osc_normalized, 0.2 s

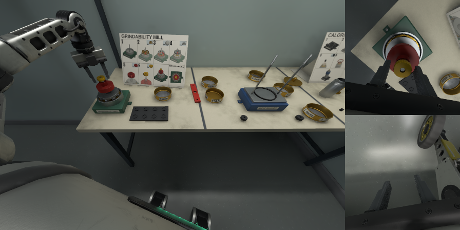R 94 -328 488, 18 11 -98, -50 87 0, 50. L 466 510 971, -1 0 -100, 83 -56 0, 50. Base. Camera 113 25 1272, 61 21 -76, 33 -94 0

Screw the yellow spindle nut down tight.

[0.000, 0.000, 0.000, 0.000, 0.000, 0.000, 0.09, 0.000, 0.000, 0.000, 0.007, 0.003, 0.649, 0.09, 0.000, 0.000, 0.000]
